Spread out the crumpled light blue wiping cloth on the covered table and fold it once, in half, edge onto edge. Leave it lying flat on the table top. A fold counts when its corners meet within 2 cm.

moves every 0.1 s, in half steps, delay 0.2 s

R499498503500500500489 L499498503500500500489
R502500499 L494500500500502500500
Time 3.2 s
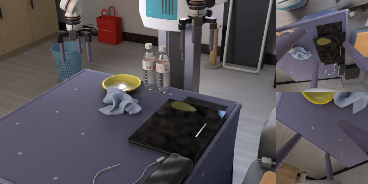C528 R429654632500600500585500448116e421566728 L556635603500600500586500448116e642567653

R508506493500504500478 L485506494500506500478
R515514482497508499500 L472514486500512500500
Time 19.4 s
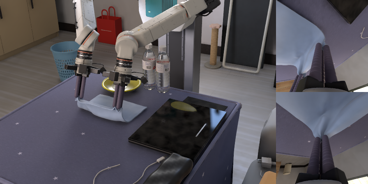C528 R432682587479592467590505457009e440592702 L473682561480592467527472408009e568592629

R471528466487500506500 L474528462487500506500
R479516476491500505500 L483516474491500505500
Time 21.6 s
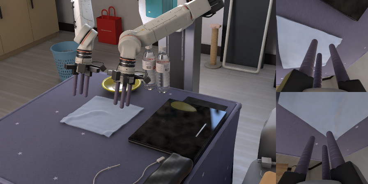C528 R435682598486597479586501449040e435588706 L480682571484597480501480402040e575591628

R527500560519508487500 L540500554518524483500e508508497
R523500555517508488500 L536498549516522484500e506510498
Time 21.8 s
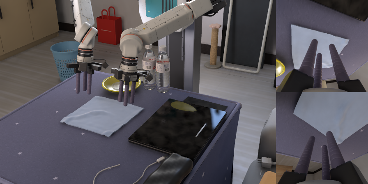C528 R438682605491599486584500446040e433587708 L485682577489599487490486401040e577590628

R521500548515508488500 L531498540513518487500
R514498535512506492500 L521500531509514490500
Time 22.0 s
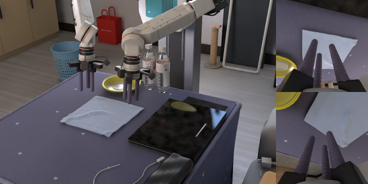C528 R441682611495600493583500444040e432585709 L489682582494600493481492402040e579590628

R510498522507502495500 L513500519506508494500
R506500511 L506498511
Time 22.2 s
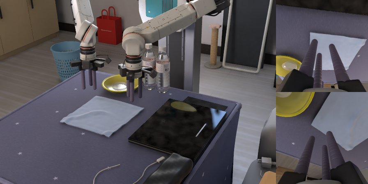C528 R443682615498600497581500441040e431585710 L492682586498600497475497403040e579590628

R502500506502500499500
hold
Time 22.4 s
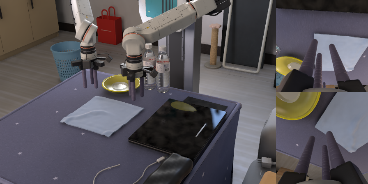C528 R444682617500600499581500441040e430585710 L493682587499600499472499404040e579590628

L501498502
R501500502 L501500504
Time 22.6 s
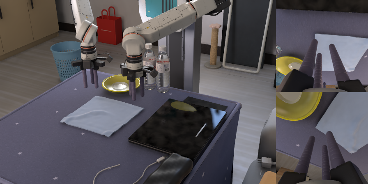C528 R444682617500600500581500441040e431585710 L493682587500600500472499404040e579590628

R503512503 L502512506
R508528504 L502528506
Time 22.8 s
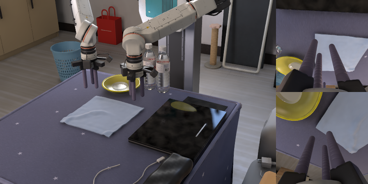C528 R444682617500600500581500441040e431585710 L493682587500600500472500404040e579590628

R512546504e510526486 L501546508
R514556504 L502556512
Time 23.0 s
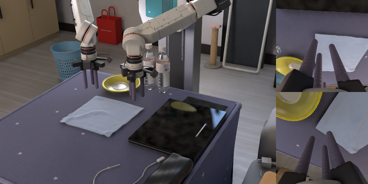C528 R444683617500600500581500441040e431586710 L493683588500600500473500404040e579590628

R512552504 L501552510
R508540504 L502540506500500500500e489530498
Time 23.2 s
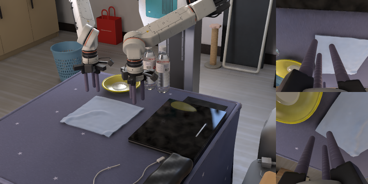C528 R445688618500600500581500441040e431588708 L493688588500600500472500404040e579592627

R503526503 L501526504e493528498
R501514504500500500494 L501514502500500500494
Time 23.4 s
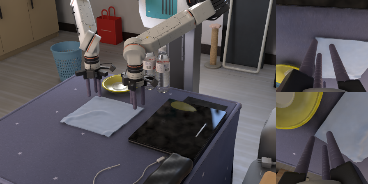C528 R447695618500600500581500441040e432591707 L493695589500600500472500404040e578595627

R503508501 L499508503
R505508496500500500490 L494508502500500500490
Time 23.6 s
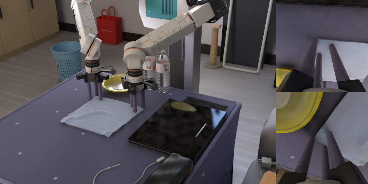C528 R447698618500600500581500441040e432593707 L493698589500600500472500404040e578597627

R504508494500500500490 L491508503500500500490
R504508492500500500490 L488508502499500498490
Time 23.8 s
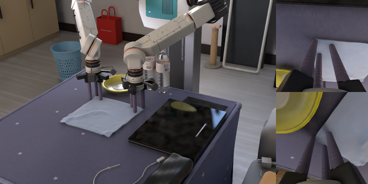C528 R448698617500600500581500441031e433594706 L493698590500600500472500404031e577598627

R504508492500500500490 L486508503499500498490
R504508492501500502490 L486508503500500500490
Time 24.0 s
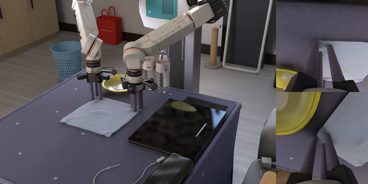C528 R448698617500600499581500441025e433594706 L492698590500600500472500404027e576598627

R502508495501500502493 L491508503500500500491
R501508497500500500494 L496508501500500500494
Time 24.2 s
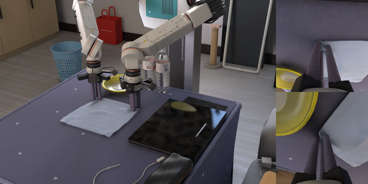C528 R449698616501600499581499441015e434595705 L491698590500600499472500404017e575598627

R500508500500500500495 L499508503500500500495
R498506501500500500495 L498506501500500500495
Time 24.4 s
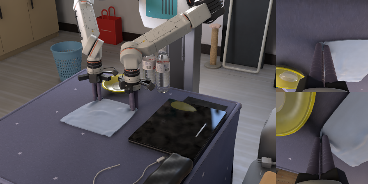C528 R449698615500600500581500441010e435595705 L490698590500600500472500404009e574598628

R497500497500500500495 L497500499500500500495
R494492494 L495492493
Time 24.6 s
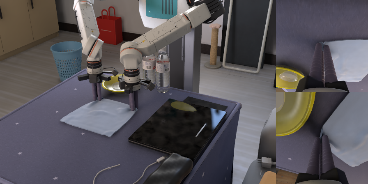C528 R449698615500600500581500441009e435595704 L490698590500600500472500404009e574598628

R488474489 L493474486
R484454484 L492454482
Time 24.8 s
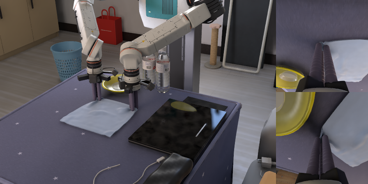C528 R449698614500600500581500441009e435595704 L490697590500600500472500404009e573598628

R484444484 L491444480
R484448484 L493448479e484496503
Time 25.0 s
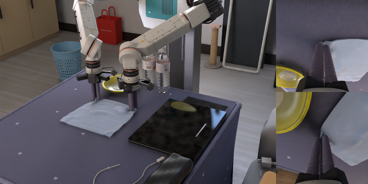C528 R447694612500600500581500441009e436594704 L488694587500600500472500404009e572596628

R488464489 L494462483
R494478494 L497478491
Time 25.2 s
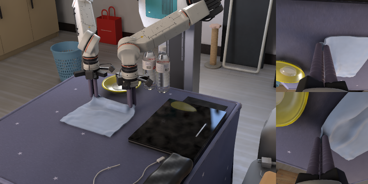C528 R446690611500600500581500441009e436593704 L488690585500600500472500404009e572595628

R497490497
R498494501 L500494500
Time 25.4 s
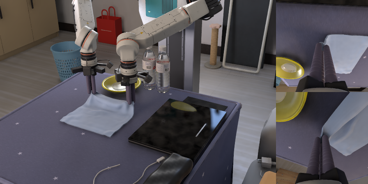C528 R444686609500600500581499441009e437591704 L487685583500600500472500404009e571594628

hold
hold
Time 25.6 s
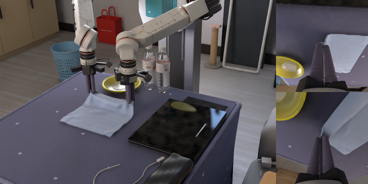C528 R444684608500600500581500441009e438591703 L487685583500600500472500404009e571594628

hold
R494494496497500503500 L494494494496500501500
R487488486493500505500 L488488483493500505500
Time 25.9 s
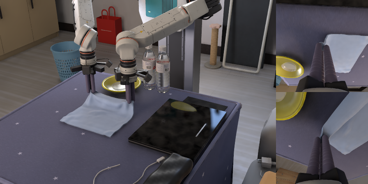C528 R444684608500600500581500441009e438591703 L487684582500600500472500404009e571594628

R478482472488500508500 L479482471488500508500
R469482458482500510500 L471480459482500510500
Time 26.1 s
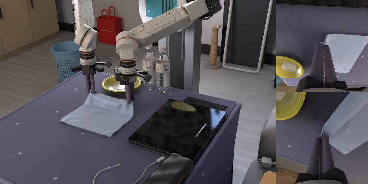C528 R443684607499600498581500441009e438591703 L486684581499600498472498404009e570594629

R463492449477500514500 L465490449477502512500e484516501
R463504447476500515500 L464504445476500515500
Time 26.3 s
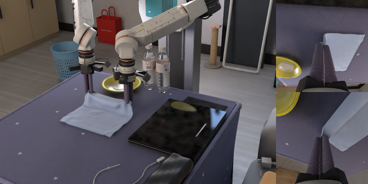C528 R440682603496600493581500441009e439591703 L483682577496600493473492404009e569593629

R468516452479500512500 L468518450477500514500
R474524460482500510500 L474524460481500511500
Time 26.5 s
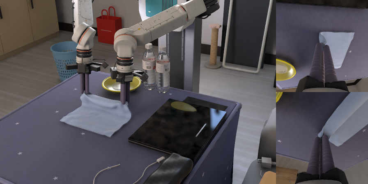C528 R436682597491598485581499441009e439592702 L479681571491599485472483405009e567595629

R481522475486500509500 L483522474486500507500
R487512487491500505500 L490512484491500505500
